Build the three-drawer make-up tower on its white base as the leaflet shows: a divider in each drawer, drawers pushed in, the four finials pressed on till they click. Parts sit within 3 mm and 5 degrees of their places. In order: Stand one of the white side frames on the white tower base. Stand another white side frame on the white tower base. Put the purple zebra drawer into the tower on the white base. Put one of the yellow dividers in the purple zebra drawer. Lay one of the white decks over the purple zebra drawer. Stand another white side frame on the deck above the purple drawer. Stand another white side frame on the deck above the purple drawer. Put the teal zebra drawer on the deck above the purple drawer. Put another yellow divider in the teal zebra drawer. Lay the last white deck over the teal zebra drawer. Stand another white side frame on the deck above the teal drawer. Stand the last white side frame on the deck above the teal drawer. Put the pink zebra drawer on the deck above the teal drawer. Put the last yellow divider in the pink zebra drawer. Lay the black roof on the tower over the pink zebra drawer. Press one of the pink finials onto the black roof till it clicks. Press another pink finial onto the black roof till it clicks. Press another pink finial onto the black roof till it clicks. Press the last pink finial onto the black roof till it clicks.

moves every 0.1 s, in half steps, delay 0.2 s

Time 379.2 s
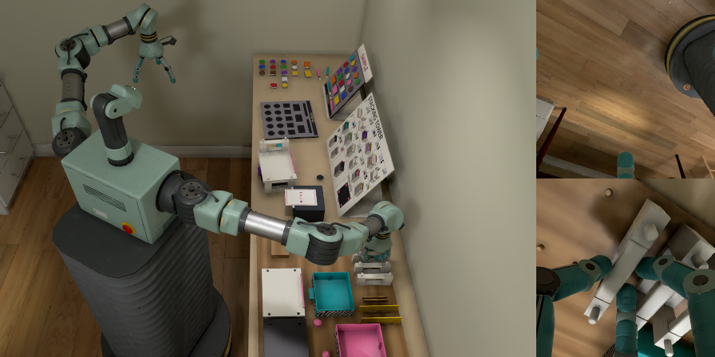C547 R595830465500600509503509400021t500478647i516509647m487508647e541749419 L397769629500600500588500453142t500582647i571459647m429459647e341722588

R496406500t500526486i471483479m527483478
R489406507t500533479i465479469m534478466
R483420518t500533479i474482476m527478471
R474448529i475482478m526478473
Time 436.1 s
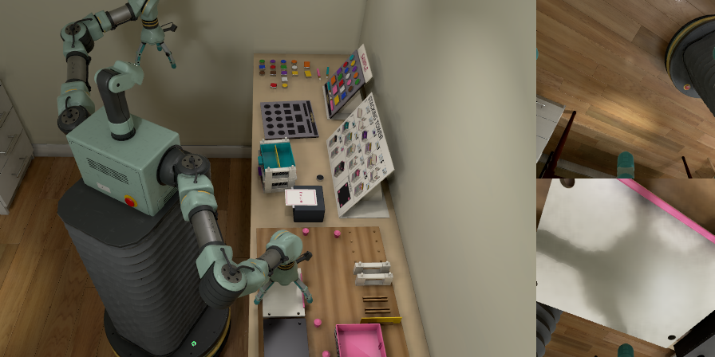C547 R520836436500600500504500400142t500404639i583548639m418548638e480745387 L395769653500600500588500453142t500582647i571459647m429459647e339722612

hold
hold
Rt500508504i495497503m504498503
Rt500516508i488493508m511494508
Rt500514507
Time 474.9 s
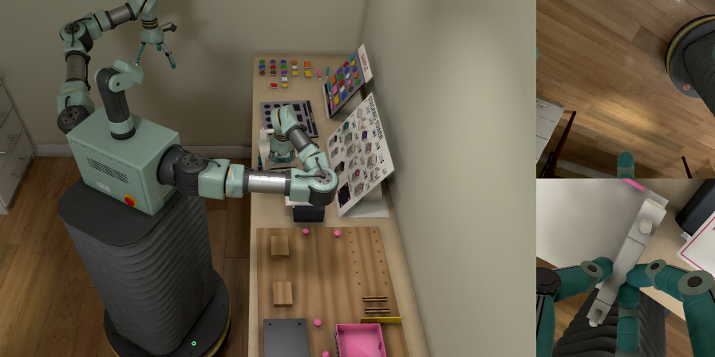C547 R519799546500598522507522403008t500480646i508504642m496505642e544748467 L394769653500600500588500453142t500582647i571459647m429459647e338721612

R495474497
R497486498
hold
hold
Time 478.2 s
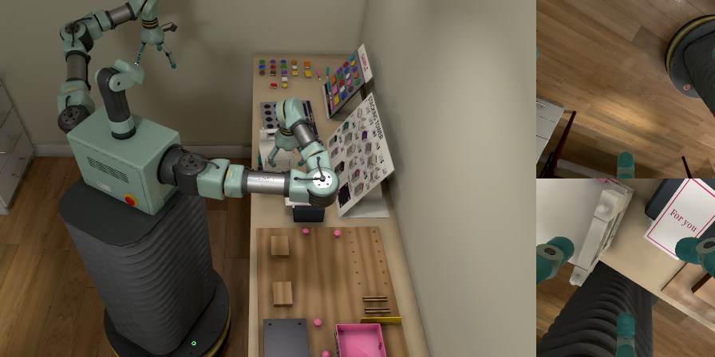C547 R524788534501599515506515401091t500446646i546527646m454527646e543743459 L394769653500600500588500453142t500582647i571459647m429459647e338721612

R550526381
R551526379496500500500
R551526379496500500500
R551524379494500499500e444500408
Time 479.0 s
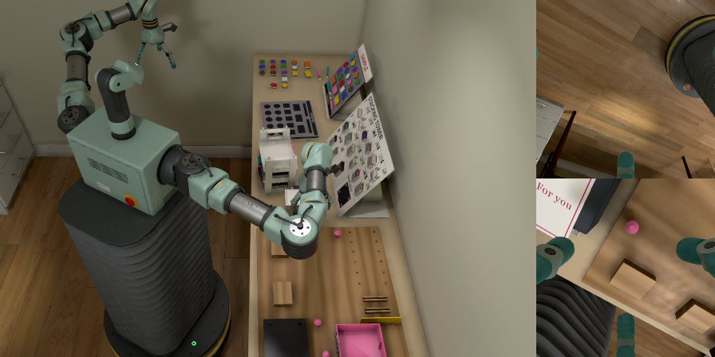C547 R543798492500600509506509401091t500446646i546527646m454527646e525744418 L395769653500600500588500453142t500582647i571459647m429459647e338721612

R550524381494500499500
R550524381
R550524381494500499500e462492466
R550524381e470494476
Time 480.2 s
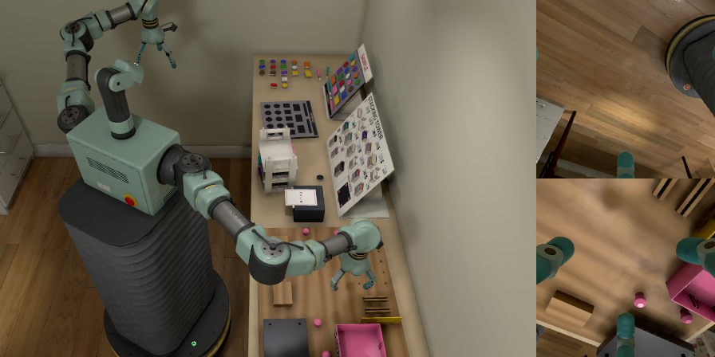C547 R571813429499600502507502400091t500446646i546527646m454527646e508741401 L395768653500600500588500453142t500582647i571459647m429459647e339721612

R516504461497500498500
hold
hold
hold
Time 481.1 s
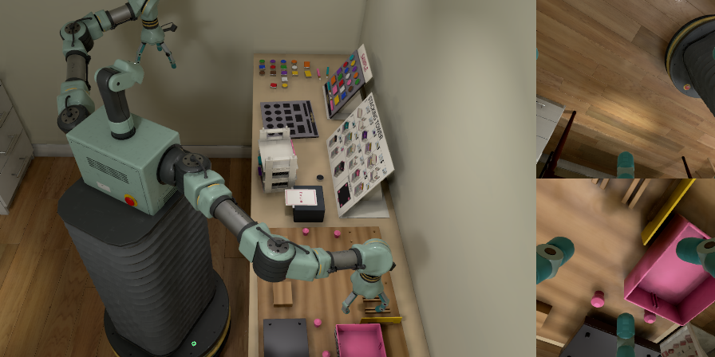C547 R577816415500600499508499400091t500446646i546527646m454527646e510741403 L395769653500600500588500453142t500582647i571459647m429459647e338721612

B461478500
B455475500
R501502491 B456475499
B463480499
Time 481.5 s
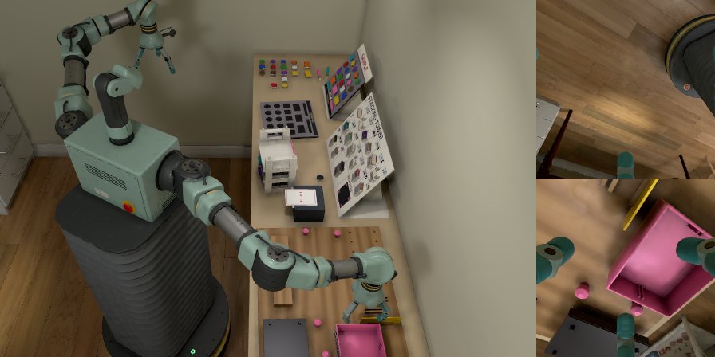C547 R577815404500600499508499400091t500446646i546527646m454527646e509741391 L394769643500600499588500453142t500582647i571459647m429459647e338721600

B475486500
hold
hold
hold
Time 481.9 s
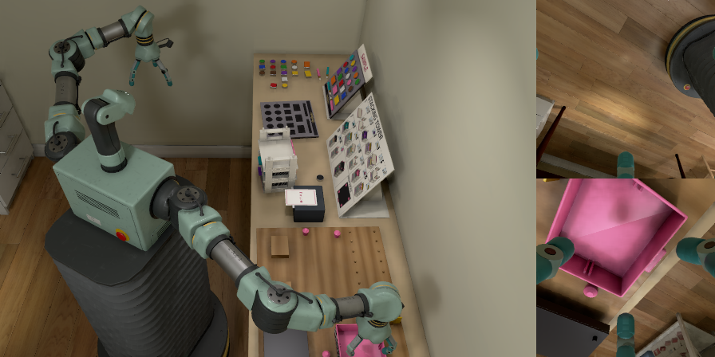C547 R578817383500600500508500400091t500446646i546527646m454527646e510741373 L395767621500600501588500452142t500582647i571459647m429459647e339721583

hold
hold
hold
hold
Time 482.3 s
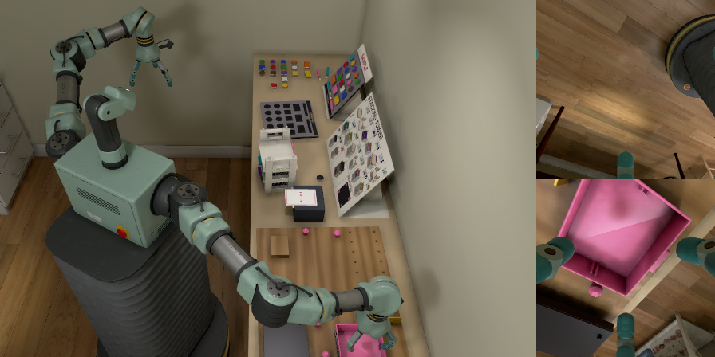C547 R578815387500600499508499400091t500446646i546527646m454527646e510741373 L395770625500600499588500453142t500582647i571459647m429459647e339721582

hold
hold
hold
hold
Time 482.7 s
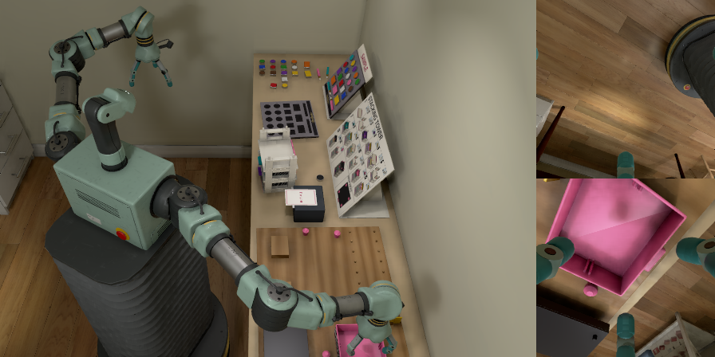C547 R578816384500600500508500400091t500446646i546527646m454527646e510741373 L395768623500600500588500452142t500582647i571459647m429459647e339721582

hold
R497520498500502500500
R496542502501504498500
R495560504501506498500
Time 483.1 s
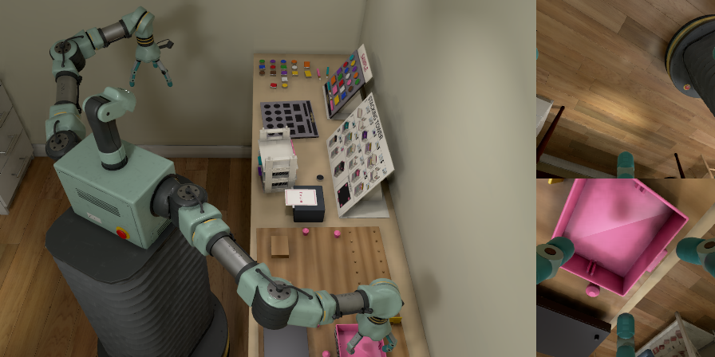C547 R578816385500600499508499400091t500446646i546527646m454527646e510741373 L395769623500600500588500453142t500582647i571459647m429459647e339721582

R497560505501506498500 L497500501
R497552501
R497540501
R497532498500502500500e508522507
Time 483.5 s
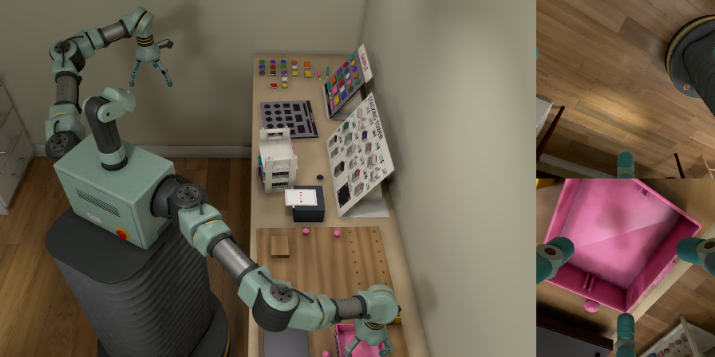C547 R577825386500600500505500400091t500446646i546527646m454527646e511745373 L395769623500600500588500453142t500582647i571459647m429459647e339721582

R497526498e504524505
R498518499e504518505
Re502504504
hold
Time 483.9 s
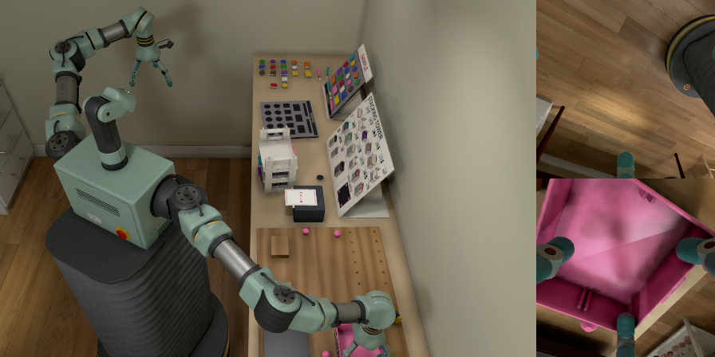C547 R577832386500600500503500400091t500446646i546527646m454527646e512749374 L395769623500600500588500453142t500582647i571459647m429459647e339721582

hold
hold
Rt500497500i504502500m497502500
R497498498t500488500i511506500m489506500
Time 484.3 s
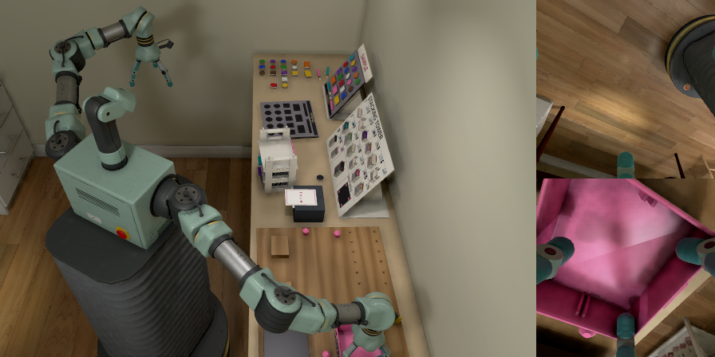C547 R577833386500600500503500400091t500446646i546527646m454527646e512749375 L395769623500600500588500453142t500582647i571459647m429459647e339721582

Rt500487500i512507500m488507500
R498496499t500490500
Rt500495500i507503500m493503500
R497492501t500494499i508504499m492504499
R497486501t500493499i510505499m491505499
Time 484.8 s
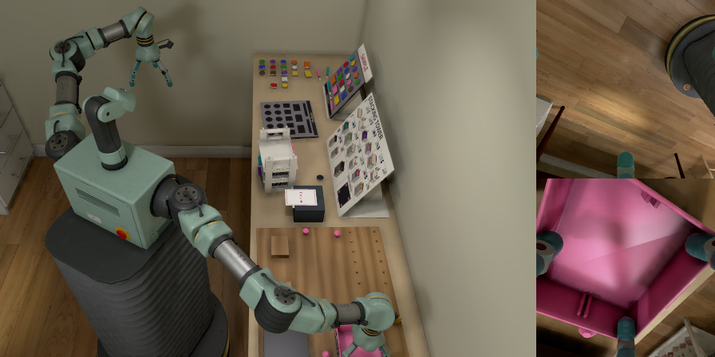C547 R577833386500600500503500400108t500437647i553531647m447531647e512749374 L395769623500600500588500453142t500582647i571459647m429459647e339721582

R498474499t500492499i511505498m490505498
R498458499t500491499i512506498m488506498
R497442498t500490498i512507497m487507497
R496420500t500490498i513508497m486507497
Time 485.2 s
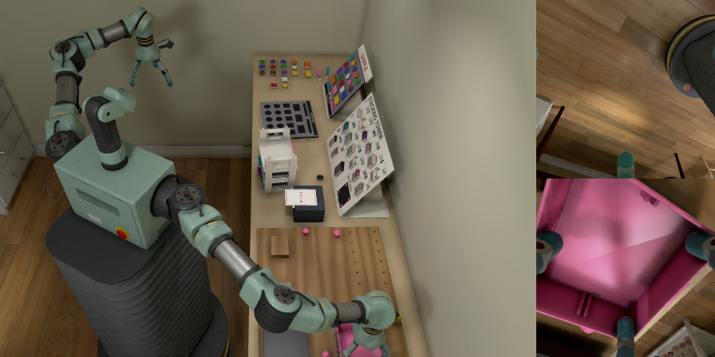C547 R578831386500600500503500400108t500436647i553531648m447531648e512749374 L395769623500600500588500453142t500582647i571459647m429459647e339721582

R496406502t500489498i515508496m485508496e491464492
R494406510t500487497i516509495m484509495
R490420522t500486497i517509495m483509495
R486446533t500485497i518510495m482510494
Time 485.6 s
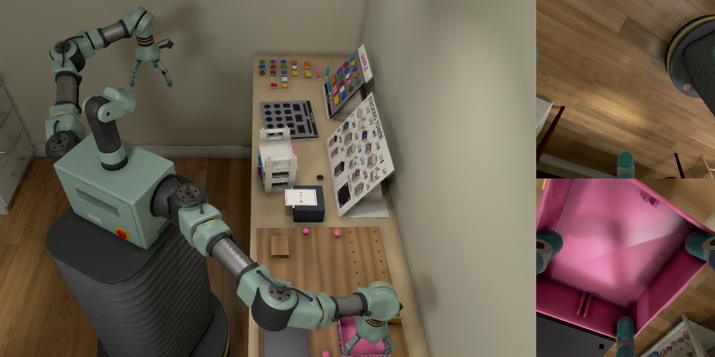C547 R577818386500600500503500400109t500436647i553531648m447531648e510743373 L395769623500600500588500453142t500582647i571459647m429459647e339721582

R484468539t500483496i519511494m481511493
R488486530t500482496i520511494m480512493
Ri521512493m479513493
Rt500482495i522513492m478513492
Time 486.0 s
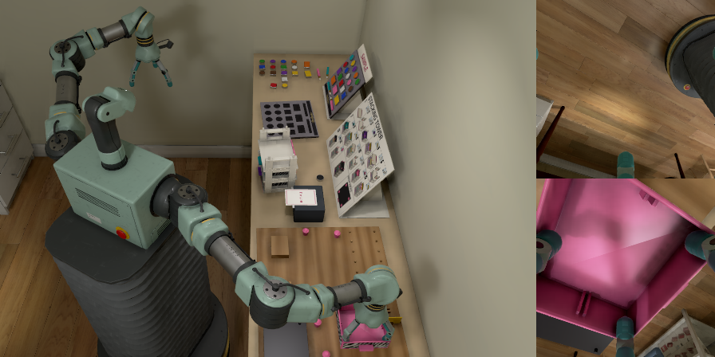C547 R575809392500600500504500400109t500436647i554530648m447530648e509738372 L395769623500600500588500453142t500582647i571459647m429459647e339721582

Rt500482495i522514492m477514492
Rt500481495i523515491m476515491
Ri524516491m475516491
Rt500480494i526516490m474517490
R497496501t500479494i527517490m473517490
Ri528517489m472518489
Ri528518488m471518488
R496496500t500477494i529518488m470519488
Rt500477493i530519487m469519487
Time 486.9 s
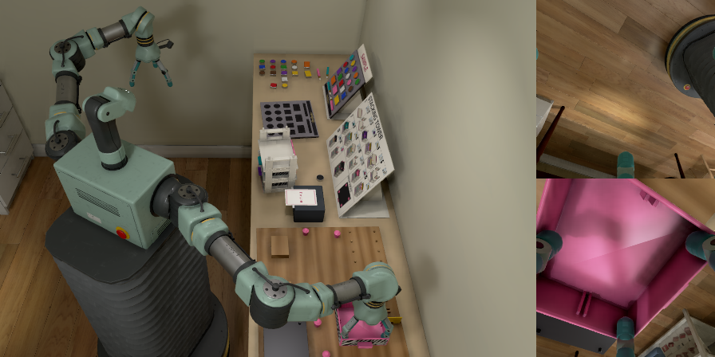C547 R575809393500600500503500400109t500436647i554531648m447531648e509738372 L395769623500600500588500453142t500582647i571459647m429459647e339721582

Rt500476493i531519487m468520487
Ri532520486m467520486
Rt500475492i533520485m466520485
Rt500474492i534520484m466521484
Ri535520484m465521484
Rt500473492i536520483m464521483
Rt500472492i537520483m463521482
Ri538521482m462521481
Ri539521482m461522481
Rt500471491i540521481m461522480
R492492514500504500500i540521480m460522480
R483486538500510500500i541522479m459522479
R469480570500516500500t500470491e500504500
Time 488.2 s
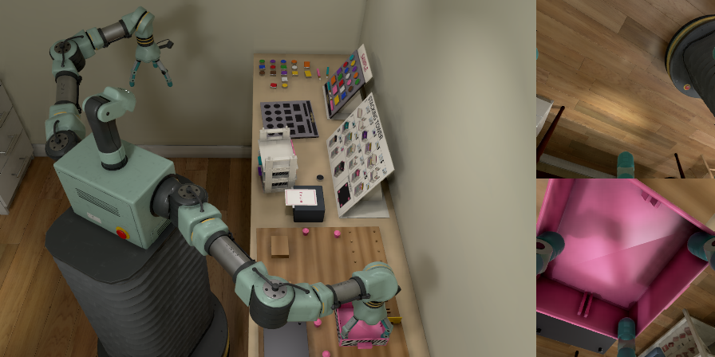C547 R575809393500600500503500400109t500438647i554532648m446532648e508738372 L395769623500600500588500453142t500582647i571459647m429459647e339721582

R457474595501522498500i541521479
R449470614503528499500
R447468622502530501500t500469490m458521479
R445468625502530501500
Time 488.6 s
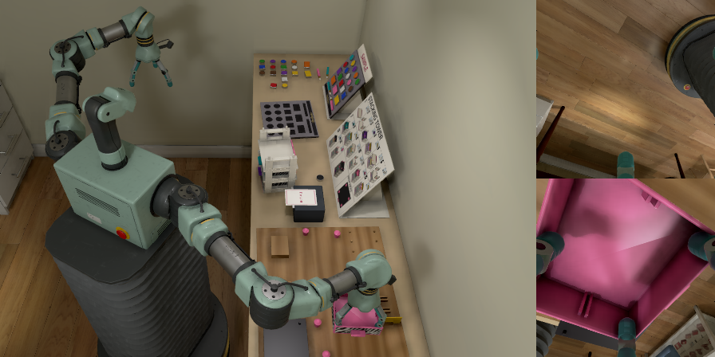C547 R571806403500600499495499400109t500438647i554533648m446533648e508738371 L395769623500600500588500453142t500582647i571459647m429459647e339721582

R445470625500530500500e539512532
R446470623500532500500m458521479
R445468625502532501500
R445468625502532501500t500469490
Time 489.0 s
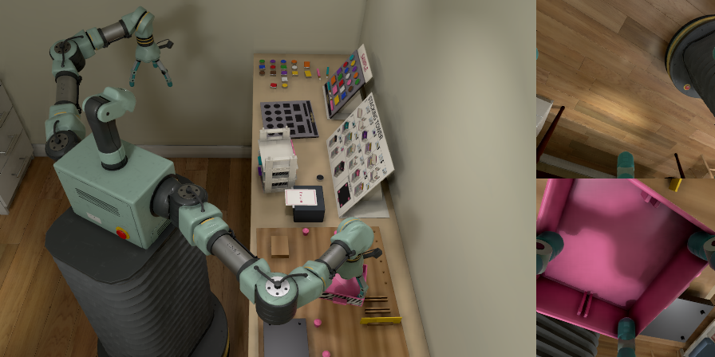C547 R561801425500600500477500403109t500437646i554532648m446532648e512738374 L395769623500600500588500453142t500582647i571459647m429459647e339721582

R445468625502530501500i542521479m458521479
R445468625500530500500
R446468623500530500500
R446468623500530500500m458521479
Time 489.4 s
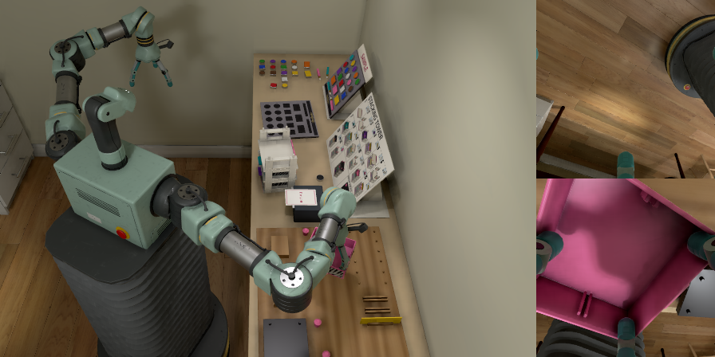C547 R552796447500600500459500409110t500437646i554532648m446532648e521740383 L395769623500600500588500453142t500582647i571459647m429459647e339721582

R446470623502530501500i542521479
R443470624502532501500m458520479
R443468624502532501500
R443468624500532500500
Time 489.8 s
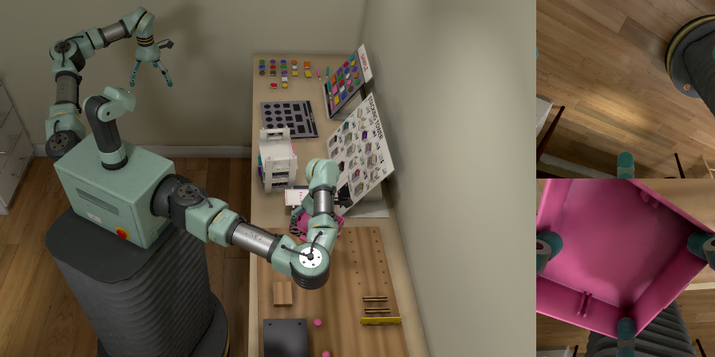C547 R543791469500600500443500418110t500437646i554532648m446532648e533742400 L395769623500600500588500453142t500582647i571459647m429459647e339721582

R445468625500530500500i542521479m458521479e539500645 Le506500501
R445468625500530500500
R446468623500530500500
R446470623501530498500t500471491
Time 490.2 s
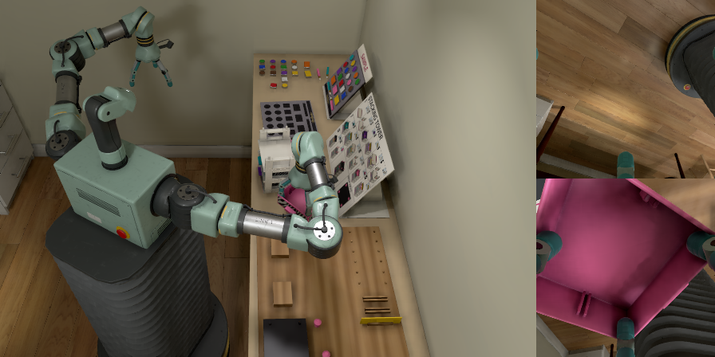C547 R533787492500600500428500431110t500436646i554531648m446531648e542744424 L395769624500600500588500453142t500582647i571459647m429459647e339721582

R446472623503530499500
R445476625503530499500
R445482625502532501500
R445488625500532500500
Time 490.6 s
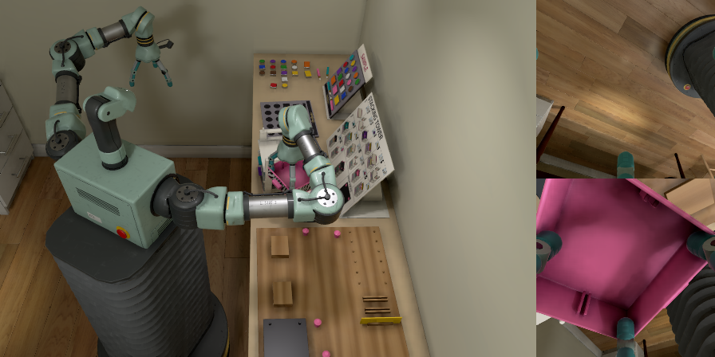C547 R524782514500600500416500445110t500436646i554531648m446531648e544742449 L395769624500600500588500453142t500582647i571459647m429459647e339721582

R445492625500532500500
R445494625501530498500e452486629
R445494625503530499500
R447500617503530499500
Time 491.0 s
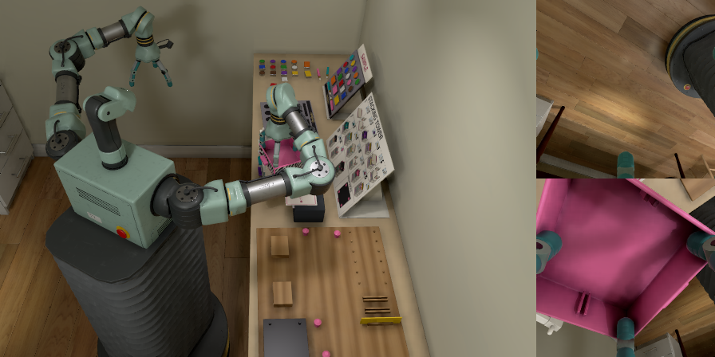C547 R514780536500600499407500463110t500436646i554532648m446531648e540741474 L395769624500600500588500453142t500582647i571459647m429459647e338721582

R451510606503528499500t500472491i542520479
R464524579501522498500
R477538549
R490536522
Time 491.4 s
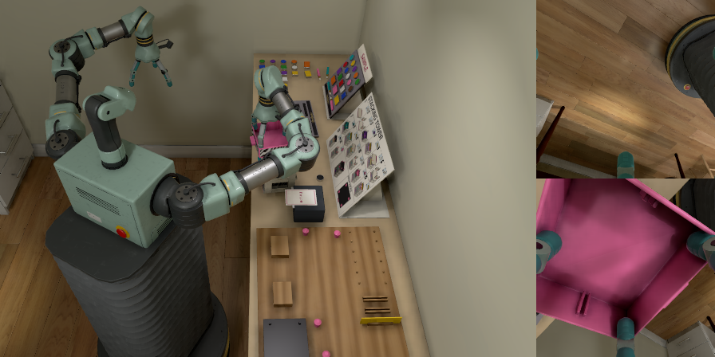C547 R505780558500600500402500480110t500436646i554531648m446531648e530739494 L395769624500600500588500453142t500582647i571459647m429459647e338721582

R497522505
R501506498502500501500
Rt500473492
hold
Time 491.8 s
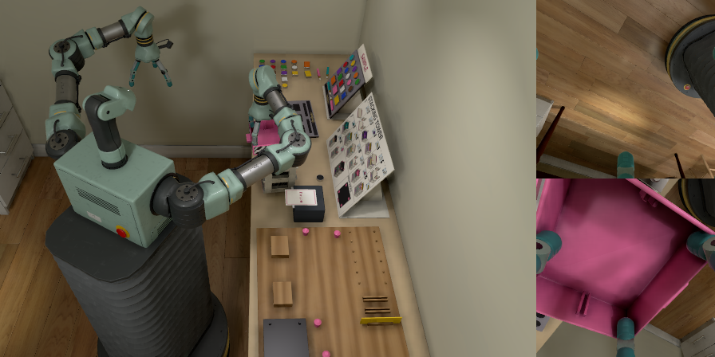C547 R502786565501600499401501486110t500436646i554531648m446531648e525743500 L395769624500600500588500452142t500582647i571459647m429459647e338721582

hold
hold
hold
R501496494
hold
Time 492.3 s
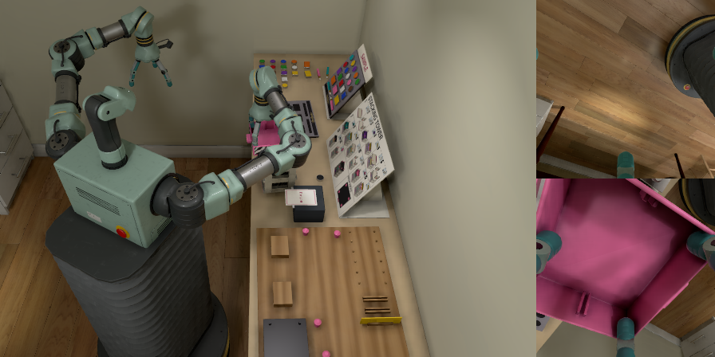C547 R502786565500600500401500486110t500436646i554531648m446531648e526744500 L395769624500600500588500453142t500582647i571459647m429459647e338721582

Rt500474492
hold
Rt500474493
hold
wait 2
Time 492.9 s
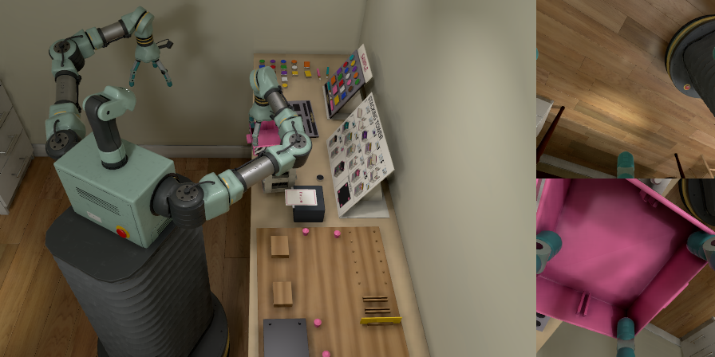C547 R502786564500600500401500486110t500436646i554532648m446531648e526743500 L395769624500600500588500453142t500582647i571459647m429459647e338721582

R499498497
Ri543520479
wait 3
R501514498
R502530501
R502550501
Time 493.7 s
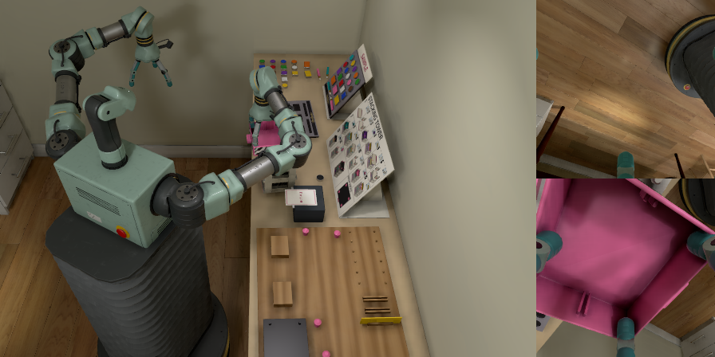C547 R502786565500600500401500486110t500436646i554531648m446531648e526744500 L395769624500600500588500453142t500582647i571459647m429459647e338721582

R503560499
R505562499502500501500
R513554498
R522536499
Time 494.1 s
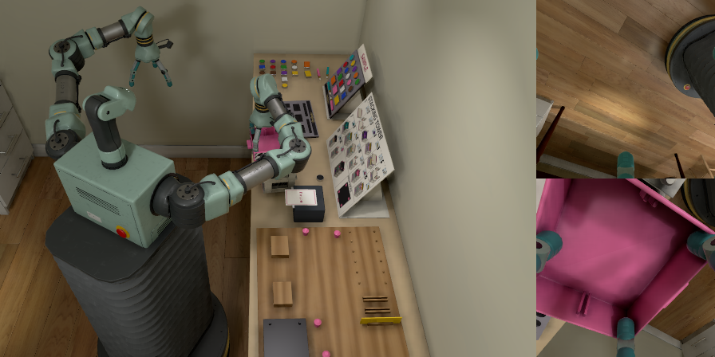C547 R503796565500600500401500486110t500436646i554531648m446531648e526749500 L395769624500600500588500453142t500582647i571459647m429459647e338721582

R531518502
R536504502
R537498503
R536498502
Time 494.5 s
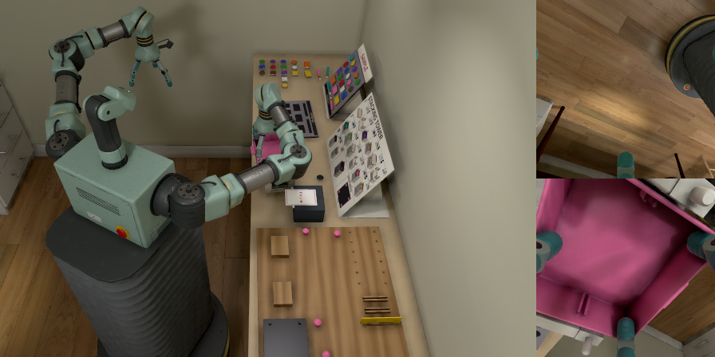C547 R507802566500600500401500486110t500436646i554531648m446531648e526754498 L395769624500600500588500453142t500582647i571459647m429459647e338721582

R530500501
R519500499
hold
R504500498m457520479
